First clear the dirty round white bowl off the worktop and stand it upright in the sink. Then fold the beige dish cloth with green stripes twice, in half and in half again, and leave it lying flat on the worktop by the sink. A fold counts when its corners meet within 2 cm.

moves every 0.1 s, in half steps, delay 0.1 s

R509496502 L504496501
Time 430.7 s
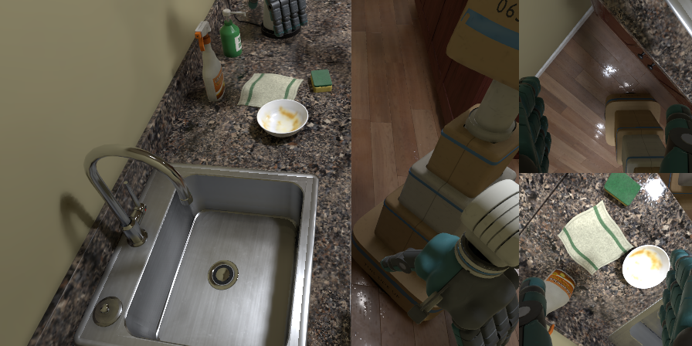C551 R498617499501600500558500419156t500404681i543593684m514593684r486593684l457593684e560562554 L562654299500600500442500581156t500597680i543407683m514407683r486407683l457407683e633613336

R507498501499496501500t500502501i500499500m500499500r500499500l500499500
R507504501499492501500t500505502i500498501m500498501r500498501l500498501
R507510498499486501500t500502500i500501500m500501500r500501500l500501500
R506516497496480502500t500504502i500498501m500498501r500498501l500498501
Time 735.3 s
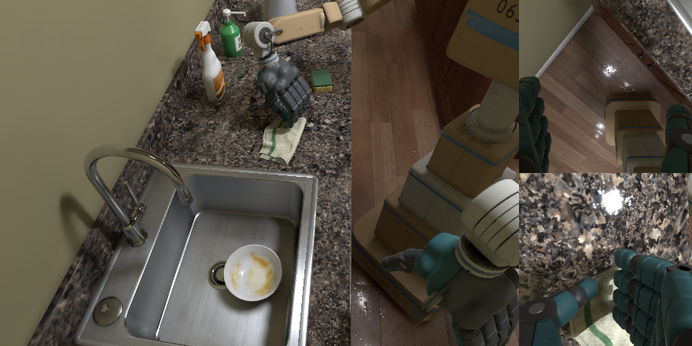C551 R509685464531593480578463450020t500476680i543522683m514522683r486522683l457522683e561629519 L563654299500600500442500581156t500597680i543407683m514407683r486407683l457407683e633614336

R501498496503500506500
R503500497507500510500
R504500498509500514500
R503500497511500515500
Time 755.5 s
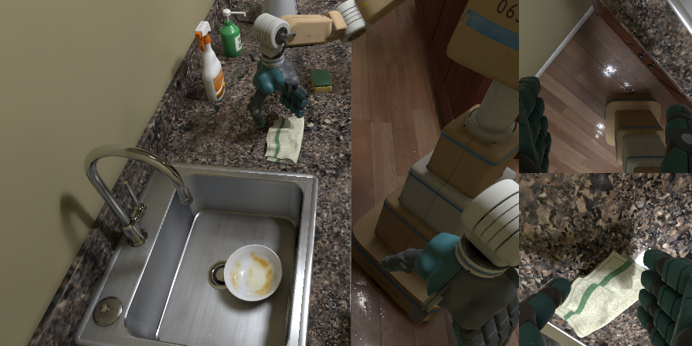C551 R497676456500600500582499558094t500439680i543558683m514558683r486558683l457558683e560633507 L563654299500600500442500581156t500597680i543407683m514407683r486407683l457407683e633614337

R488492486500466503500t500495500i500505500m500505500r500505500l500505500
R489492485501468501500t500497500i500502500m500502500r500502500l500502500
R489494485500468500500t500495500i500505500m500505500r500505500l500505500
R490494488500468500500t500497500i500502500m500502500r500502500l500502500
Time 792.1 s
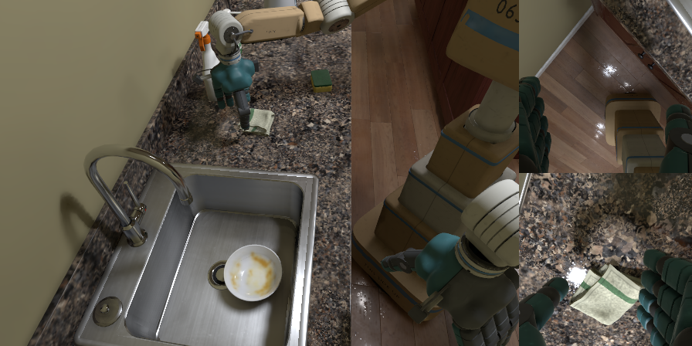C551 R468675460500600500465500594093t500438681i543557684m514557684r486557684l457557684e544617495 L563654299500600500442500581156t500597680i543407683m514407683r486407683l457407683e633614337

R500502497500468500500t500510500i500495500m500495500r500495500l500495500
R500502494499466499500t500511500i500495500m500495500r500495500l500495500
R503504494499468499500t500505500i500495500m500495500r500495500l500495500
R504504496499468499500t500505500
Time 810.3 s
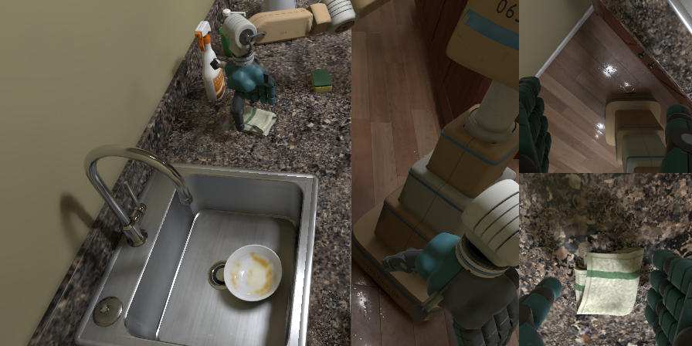C551 R477680466500600501543499590118t500427681i543570684m514570684r486570684l457570684e550623504 L563654299500600500442500581156t500597680i543407683m514407683r486407683l457407683e633614337

R503496500501512499500t500504501i500499500m500499500r500499500l500499500
R503496497503516500500t500504500i500497500m500497500r500497500l500497500
R504494496501522501500i500494499m500494499r500494499l500494499
R504494493500526500500t500503499i500497499m500497499r500497499l500497499
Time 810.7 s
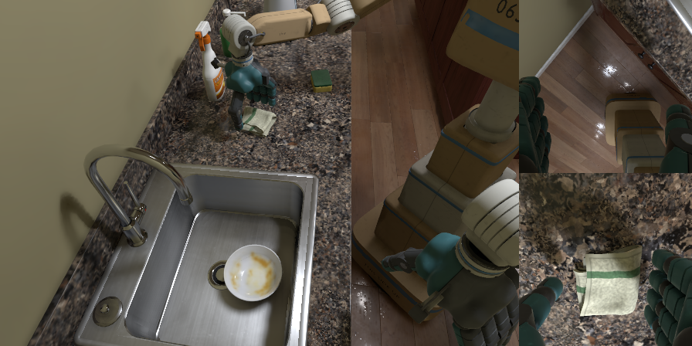C551 R477680466501600502551497586114t500429681i543569684m514569684r486569684l457569684e550623503 L563654299500600500442500581156t500597680i543407683m514407683r486407683l457407683e633614337

R505494491501528499500t500505500i500495500m500495500r500495500l500495500
R504492490501530499500t500509499i500495500m500495500r500495500l500495500
R504492490500532500500t500506500i500492500m500492500r500492500l500492500
R504494493500532500500t500510500i500489500m500489500r500489500l500489500
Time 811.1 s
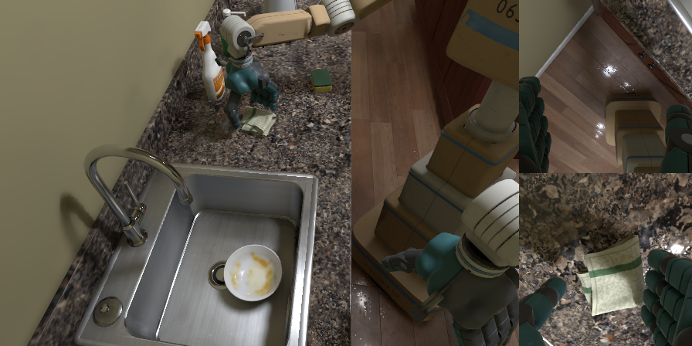C551 R477679464502600502569497572103t500435680i543563683m514563683r486563683l457563683e549623501 L563654299500600500442500581156t500597680i543407683m514407683r486407683l457407683e633614337

R505496491500530500500t500505500i500498500m500498500r500498500l500498500
R505496491501530499500t500513500i500496500m500496500r500496500l500496500
R504496493501530499500t500503500i500496500m500496500r500496500l500496500
R502494491500532500500t500507500i500490500m500490500r500490500l500490500
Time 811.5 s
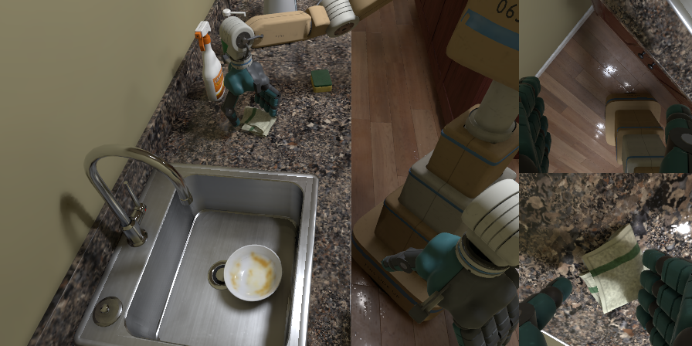C551 R477679462504600502584496554088t500443681i543557683m514557683r486557683l457557683e549623500 L563654300500600500442500581156t500597680i543407683m514407683r486407683l457407683e633614337

R504494490500532500500t500507500i500488500m500488500r500488500l500488500
R504494490501530499500t500512500i500488500m500488500r500488500l500488500
R504496490501530499500t500506500i500499500m500499500r500499500l500499500
R504496490500530494500t500513498i500496499m500496499r500496499l500496499
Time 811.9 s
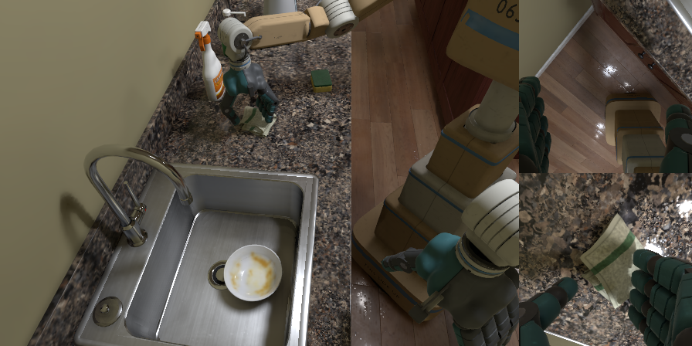C551 R477679460505600502595495532068t500450681i543544684m514544684r486544684l457544684e548622498 L563654300500600500442500581156t500597680i543407683m514407683r486407683l457407683e633614337

R502496491500528492500t500503500i500496500m500496500r500496500l500496500
R502496491500528492500t500505500i500489500m500489500r500489500l500489500
R504498493500530492500t500506500i500488500m500488500r500488500l500488500
R503496494500530492500t500503500i500499500m500499500r500499500l500499500
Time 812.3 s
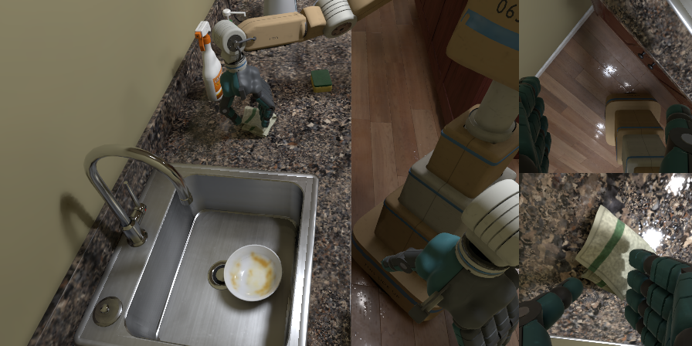C551 R477679458512599500599489510056t500456680i543538683m514538683r486538683l457538683e546620494 L563654299500600500442500581156t500597680i543407683m514407683r486407683l457407683e633614337

R503496494500528489500t500508499i500499500m500499500r500499500l500499500
R504498493498528490500t500502500i500498500m500498500r500498500l500498500
R504498490500530492500t500506500i500492500m500492500r500492500l500492500
R504498493500530492500t500510500i500489500m500489500r500489500l500489500
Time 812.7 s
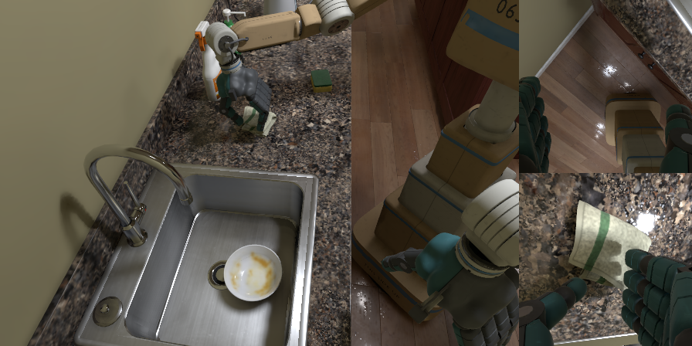C551 R477680456519598496597481488047t500461680i543534683m514534683r486534683l457534683e543616491 L563654299500600500442500581156t500597680i543407683m514407683r486407683l457407683e633614337

R504496493500528492500t500503500i500499500m500499500r500499500l500499500
R507498495500526492500t500510498i500497499m500497499r500497499l500497499
R505496494501522493500t500502500i500496500m500496500r500496500l500496500
R505496494500516494500t500507500i500496500m500496500r500496500l500496500
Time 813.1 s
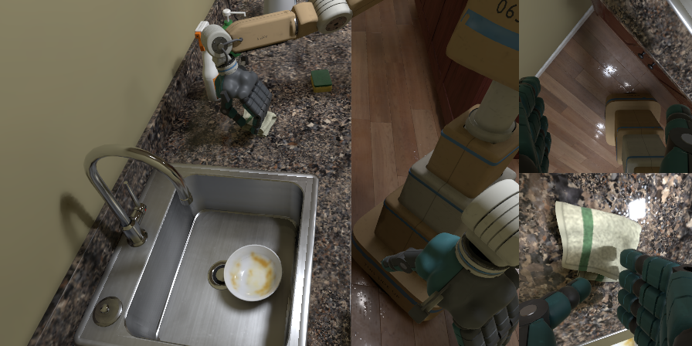C551 R477681455525597491591474468034t500468679i543528683m514528683r486528683l457528683e541612488 L563654300500600500442500581156t500597680i543407683m514407683r486407683l457407683e633614337

R507496495500512497500t500503501i500496501m500496501r500496501l500496501
R507500498t500503501i500496500m500496500r500496500l500496500
R507504501t500503500
R507502501t500504500
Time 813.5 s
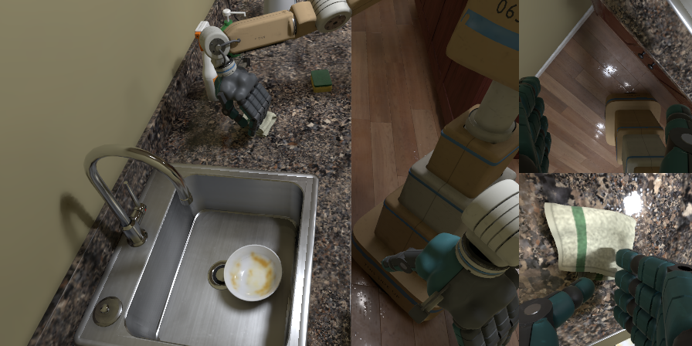C551 R477681454526596489588472462025t500472680i543523683m514523683r486523683l457523683e540611486 L563654299500600500442500581156t500597680i543407683m514407683r486407683l457407683e633614337

hold
Rt500506498i500497499m500497499r500497499l500497499
Rt500499500i500501500m500501500r500501500l500501500
Rt500503499i500499500m500499500r500499500l500499500
Rt500500501i500500501m500500501r500500501l500500501
Rt500501500
R508494500t500504499i500498499m500498499r500498499l500498499
Rt500500501i500501500m500501500r500501500l500501500
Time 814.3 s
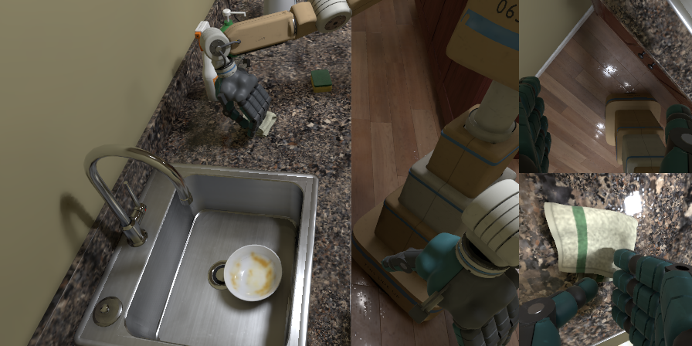C551 R477682454526596490588472462019t500476680i543521684m514521684r486521684l457521684e540611486 L563654299500600500442500581156t500597680i543407683m514407683r486407683l457407683e633614337

Ri500501500m500501500r500501500l500501500
R507494501
hold
R507496501
R504502501
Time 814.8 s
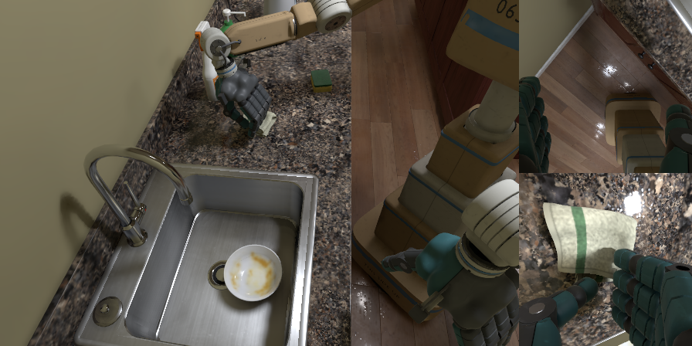C551 R477682454526596490588472462019t500476680i543521683m514521683r486521683l457521683e540611486 L563654299500600500442500581156t500597680i543407683m514407683r486407683l457407683e633614337

R504506501
R507504501
R507504501
R509504502
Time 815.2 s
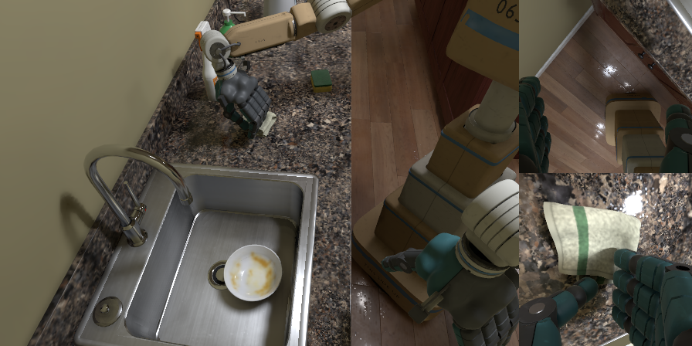C551 R477684454526596489588472462019t500476680i543521683m514521683r486521683l457521683e540610485 L563654299500600500442500581156t500597680i543407683m514407683r486407683l457407683e633614337

R509504502
R507502501
R507502501
R509502502t500499500
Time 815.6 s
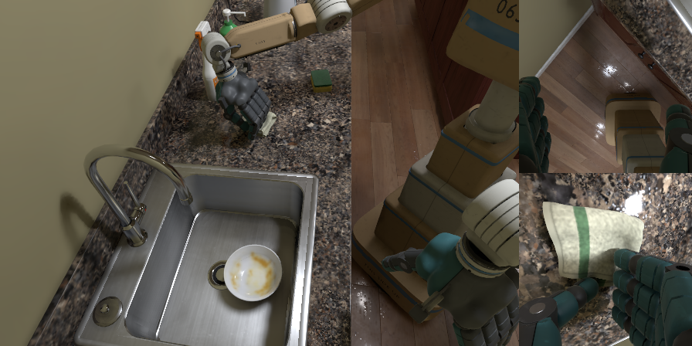C551 R477686454526596490588472462018t500477680i543521683m514521683r486521683l457521683e540610484 L563654299500600500442500581156t500597680i543407683m514407683r486407683l457407683e633614337

R508494500
hold
Rt500498500
hold
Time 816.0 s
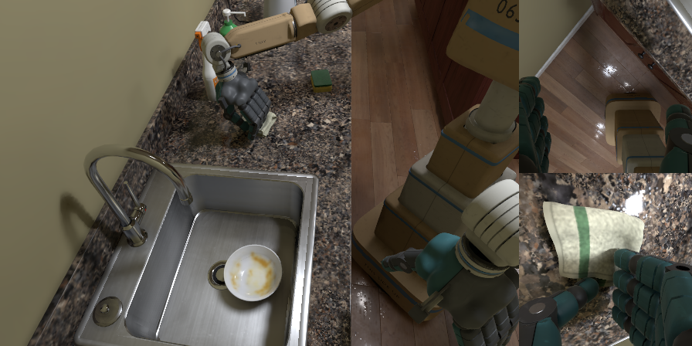C551 R477686454526596490588472462018t500477680i543521683m514521683r486521683l457521683e540610484 L563654300500600500442500581156t500597680i543407683m514407683r486407683l457407683e633614337

Rt500497501
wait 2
R509496502
R510498501500500503500t500496501i500501500m500501500r500501500l500501500
R510498501500500506500
R511498500502500507500t500494501i500502500m500502500r500502500l500502500
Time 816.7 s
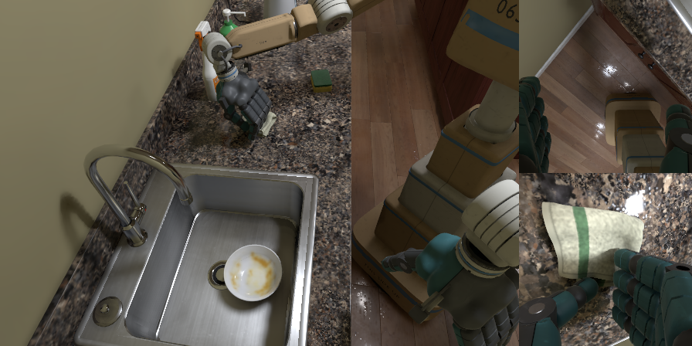C551 R477686454525596490588473462020t500476680i543521683m514521683r486521683l457521683e540611485 L563654299500600500442500581156t500597680i543407683m514407683r486407683l457407683e633614337

R511498500503502506500t500493501i500503500m500503500r500503500l500503500
R510498498502502504500i500502500m500502500r500502500l500502500
R508498500502500504500t500492501i500503500m500503500r500503500l500503500
R508498500
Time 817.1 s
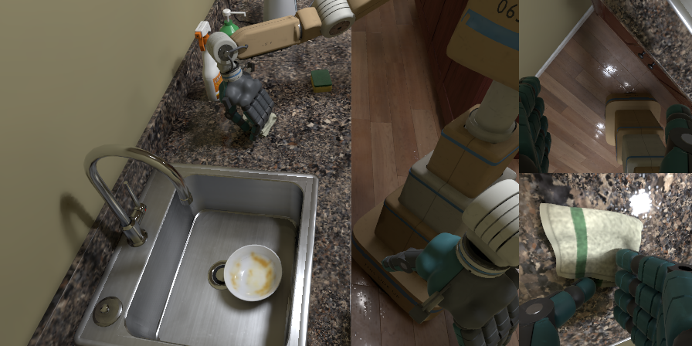C551 R478686454520598492589478461026t500472680i543524683m514524683r486524683l457524683e543617489 L563654299500600500442500581156t500597680i543407683m514407683r486407683l457407683e633614337

R510500498500500503500t500492500i500503500m500503500r500503500l500503500
R510500498500500503500t500493500
R511498500501500501500t500492500i500503500m500503500r500503500l500503500
R508498500501500501500t500492500i500503500m500503500r500503500l500503500
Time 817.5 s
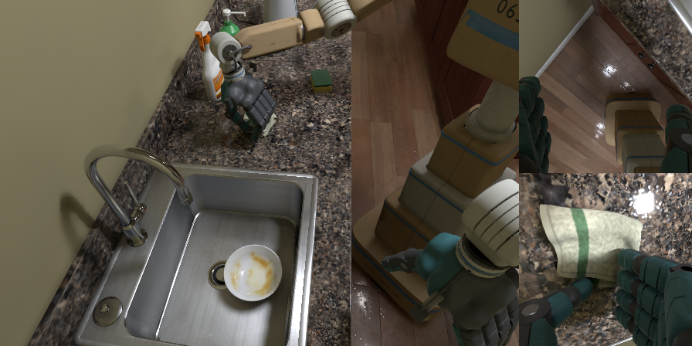C551 R479686453518598493590481461033t500468680i543527683m514527683r486527683l457527683e545619490 L563654300500600500442500581156t500597680i543407683m514407683r486407683l457407683e633614337

R508498500500500503500t500492500i500504500m500504500r500504500l500504500
R508500500t500492501i500504500m500504500r500504500l500504500
R508498500501500501500t500492501i500504500
R508498500501500501500t500492501i500505500m500504500r500504500l500504500
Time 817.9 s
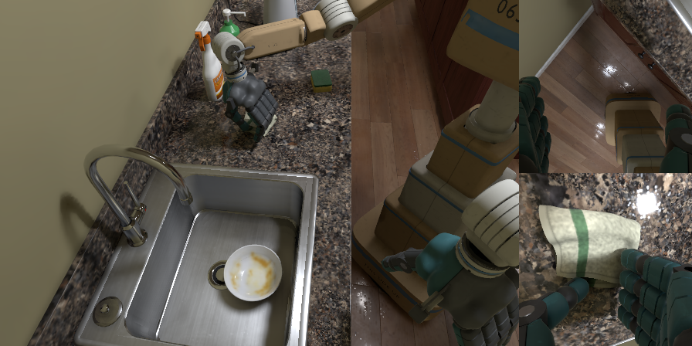C551 R479686453517598493590482461041t500464680i543530683m514530683r486530683l457530683e546620491 L563654300500600500442500581156t500597680i543407683m514407683r486407683l457407683e633614337

R508500500
R508498500500500503500
Ri500499500m500499500r500499500l500499500
Rt500502500
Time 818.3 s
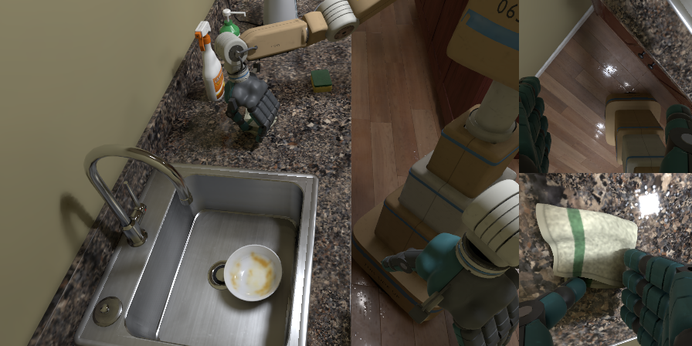C551 R480686453515599494591484461048t500460680i543534683m514534683r486534683l457534683e547621492 L563654299500600500442500581156t500597680i543407683m514407683r486407683l457407683e633614337

Rt500507499i500497499m500497499r500497499l500497499
Rt500510498i500496499m500496499r500496499l500496499
Rt500508499
R506498500t500504499i500498500m500498500r500498500l500498500
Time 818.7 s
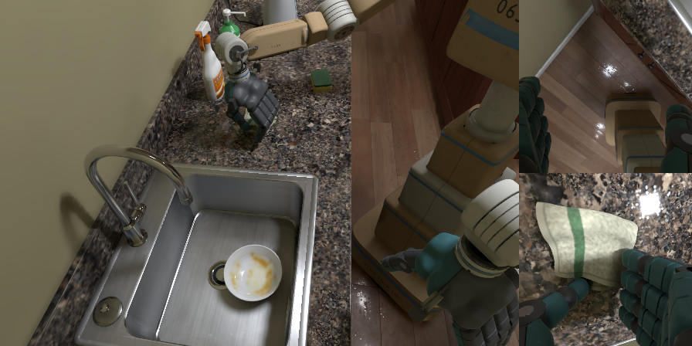C551 R480686453515599494591484461040t500465679i543531683m514531683r486531683l457531683e547622492 L563654300500600500442500581156t500597680i543407683m514407683r486407683l457407683e633614337

Rt500501500
Rt500500501
Rt500499501
R504494501t500498501i500501501m500501501r500501501l500501501
R504492501t500497501i500503501m500503501r500503501l500503501
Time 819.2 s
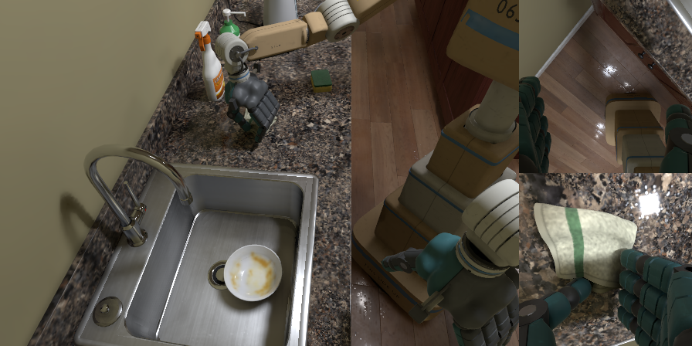C551 R480686453515599494591484461037t500467679i543529683m514529683r486529683l457529683e547622492 L563654299500600500442500581156t500597680i543407683m514407683r486407683l457407683e633614337

R504490501t500491501i500509501m500509501r500509501l500509501
R504488501t500489501i500510500m500510500r500510500l500510500
R504482501t500489501
R504478501t500491501
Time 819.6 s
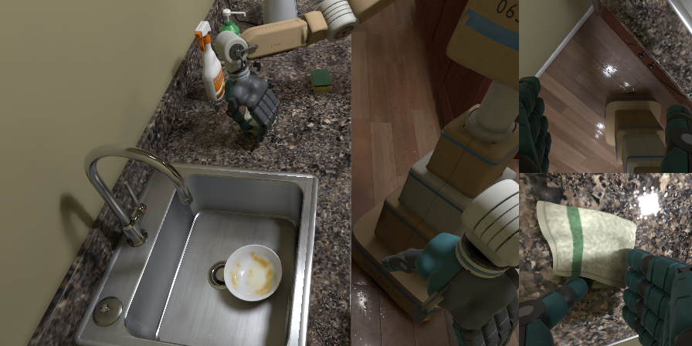C551 R480685453515599494591484461052t500460680i543538684m514538684r486538684l457538684e547622492 L563654299500600500442500581156t500597680i543407683m514407683r486407683l457407683e633614337

R503476500t500495500
R504476498t500499500
R504482498500496500500t500501500
R504490501500490500500t500502500i500499500m500499500r500499500l500499500
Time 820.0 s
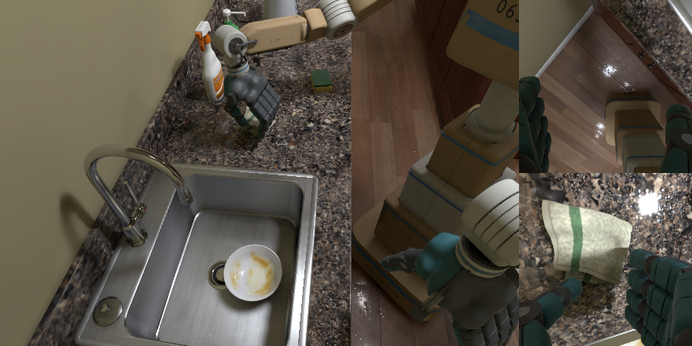C551 R480681453515599494591484461060t500455681i543540684m514540684r486540684l457540684e546621493 L563654300500600500442500581156t500597680i543407683m514407683r486407683l457407683e633614337

R503494503499482501500t500503499
R502492504499476501500t500502500
R499492507500470503500t500503500i500499500m500499500r500499500l500499500
R497492506500466503500t500502500i500499500m500499500r500499500l500499500
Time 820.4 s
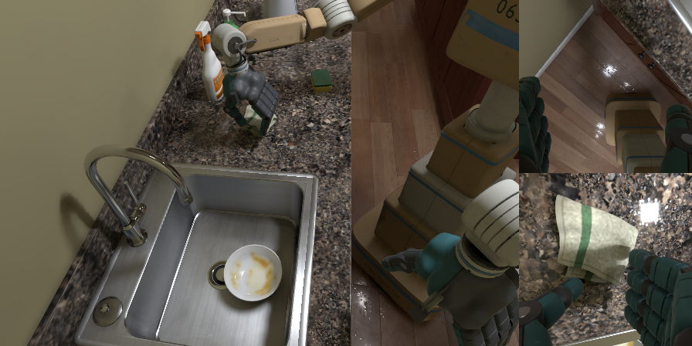C551 R480680454515599496596484475057t500457680i543540684m514540684r486540684l457540684e546620493 L563654299500600500442500581156t500597680i543407683m514407683r486407683l457407683e633614337

R499494504500464503500t500502500
R500494503499466504500i500498500m500498500r500498500l500498500
R499494504497464503500t500503500i500499500m500499500r500499500l500499500
R500492506500464503500t500502500i500498500m500498500r500498500l500498500
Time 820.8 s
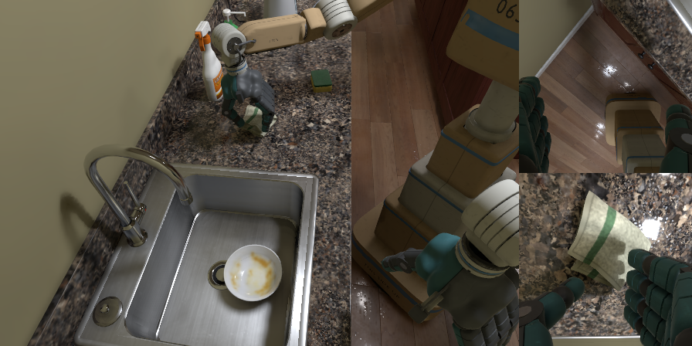C551 R479680455513599499599487502054t500458680i543538684m514538684r486538684l457538684e546620492 L563654299500600500442500581156t500597680i543407683m514407683r486407683l457407683e633614337

R500492506500464503500t500503500
R502494504499466504500t500501500
R500496506499466504500i500499500m500499500r500499500l500499500
R500496506500464503500t500501500i500499500m500499500r500499500l500499500
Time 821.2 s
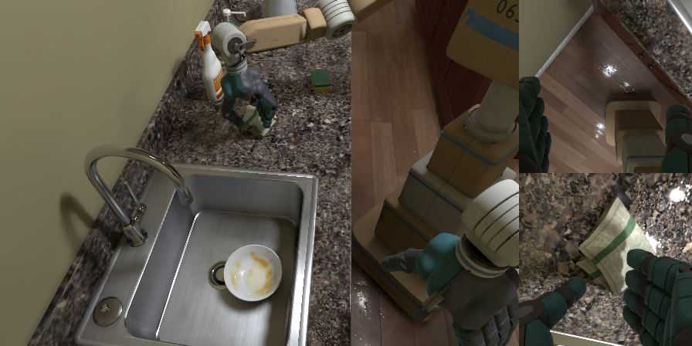C551 R478679456511599502595489529051t500460681i543537684m514537684r486537684l457537684e546620492 L563654299500600500442500581156t500597680i543407683m514407683r486407683l457407683e633614337

R502496504499464501500
R502496504497464503500i500498500m500498500r500498500l500498500
R500494506499466504500t500503500i500499500m500499500r500499500l500499500
R502494507500466503500t500502500i500498500m500498500r500498500l500498500
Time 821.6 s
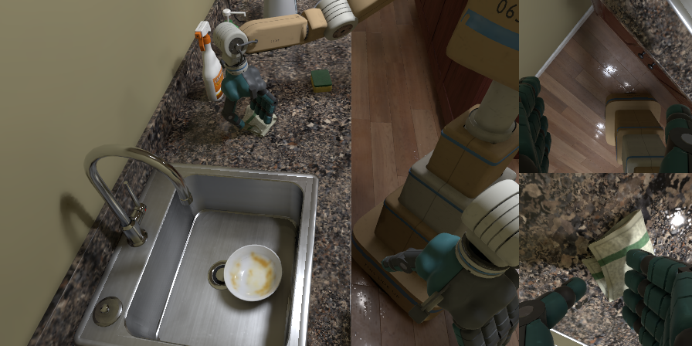C551 R477679457508600504582491557049t500461681i543536684m514536684r486536684l457536684e546621493 L563654299500600500442500581156t500597680i543407683m514407683r486407683l457407683e633614337

R503494506500464503500t500503500
R502494504499464504500t500501500
R500494506499464504500i500499500m500499500r500499500l500499500
R500494506499466501500t500501500i500498500m500498500r500498500l500498500
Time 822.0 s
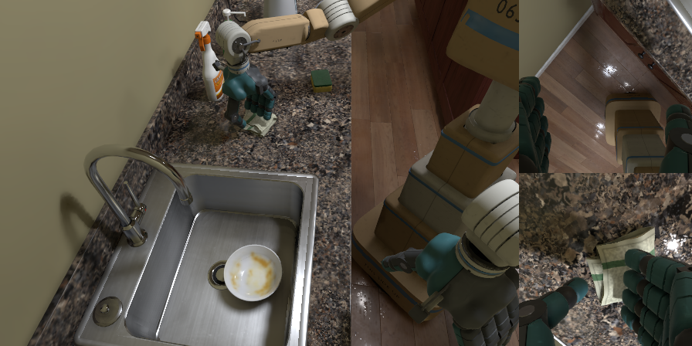C551 R476679458505600505563493578046t500463681i543534684m514534684r486534684l457534684e547622494 L563654299500600500442500581156t500597680i543407683m514407683r486407683l457407683e633614337

R502496504499466501500t500503499i500499500m500499500r500499500l500499500
R500496503499464501500t500502500i500498500m500498500r500498500l500498500
R500494503499464501500t500503500i500499500m500499500r500499500l500499500
R500494503500466500500t500501500i500498500m500498500r500498500l500498500
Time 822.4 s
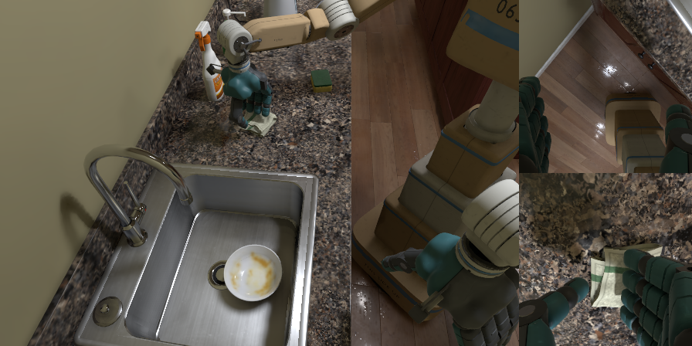C551 R476679459503600505539494592042t500464680i543533683m514533683r486533683l457533683e548622495 L563654299500600500442500581156t500597680i543407683m514407683r486407683l457407683e633614337

R500494503500466500500t500502500i500499500m500499500r500499500l500499500
R499496501499464501500i500499500m500499500r500499500l500499500
R499496501499464501500t500502500
R499498501499464499500i500499500m500499500r500499500l500499500
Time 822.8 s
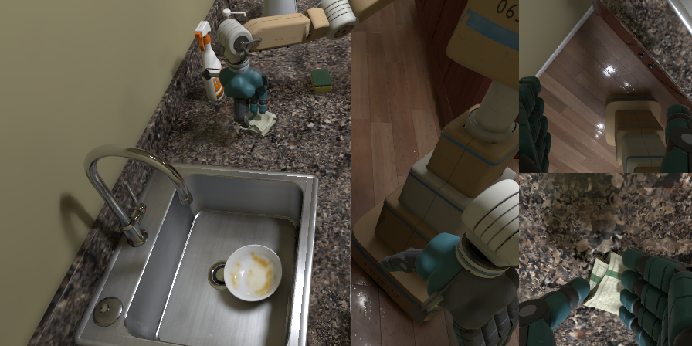C551 R475679460501600505516495599040t500466680i543532683m514532683r486532683l457532683e548622495 L563654299500600500442500581156t500597680i543407683m514407683r486407683l457407683e633614337

R499496501499464499500t500502500
R499496501499464501500i500499500m500499500r500499500l500499500
R497496503499466501500
R496498502500466500500t500505499i500498500m500498500r500498500l500498500
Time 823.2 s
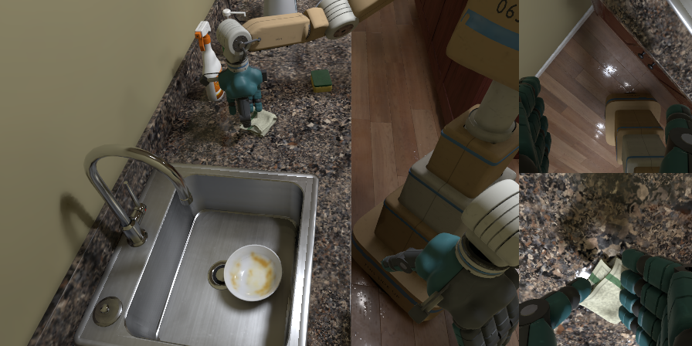C551 R473679460500600504485496599038t500467680i543531683m514531683r486531683l457531683e547622496 L563654299500600500442500581156t500597680i543407683m514407683r486407683l457407683e633614337

R496496499500464500500t500501500i500501500m500501500r500501500l500501500
R499496499499464501500t500504499i500499500m500499500r500499500l500499500
R497496500499466501500t500501500i500499500m500499500r500499500l500499500
R496498502500464500500i500499500m500499500r500499500l500499500
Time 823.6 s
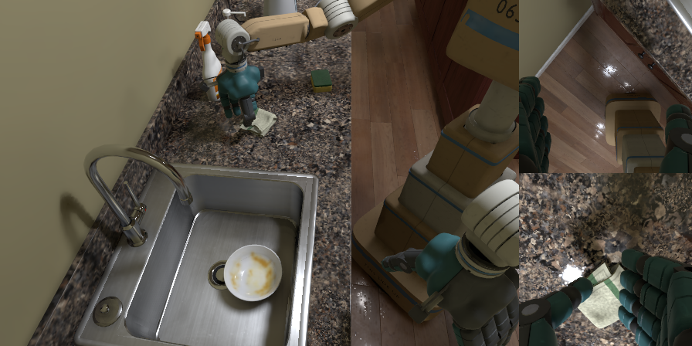C551 R472679460499600504462496592035t500470680i543530683m514530683r486530683l457530683e547621495 L563654299500600500442500581156t500597680i543407683m514407683r486407683l457407683e633614337

R494498500500464500500t500505499i500498500m500498500r500498500l500498500
R496498499497464500500t500502500i500496500m500496500r500496500l500496500
R496498499497466500500i500499500m500499500r500499500l500499500
R494496497499466501500t500500501i500499500m500499500r500499500l500499500
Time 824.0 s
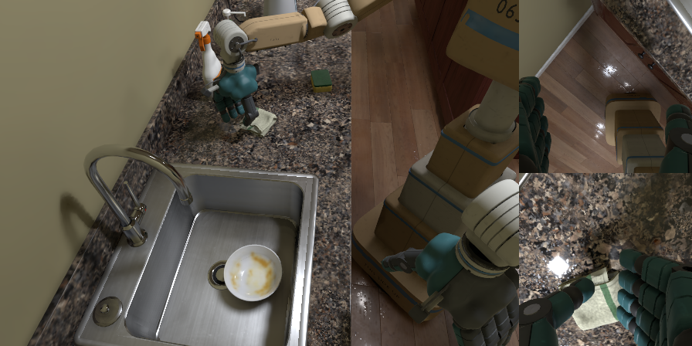C551 R470680460499600502438498579030t500472680i543527683m514527683r486527683l457527683e546620495 L563654299500600500442500581156t500597680i543407683m514407683r486407683l457407683e633614337

R496496496500468500500
R497496497500472500500t500504499i500498500m500498500r500498500l500498500
R499496499499478501500t500499500i500501500m500501500r500501500l500501500
R500496500499486501500t500504499i500499500m500499500r500499500l500499500
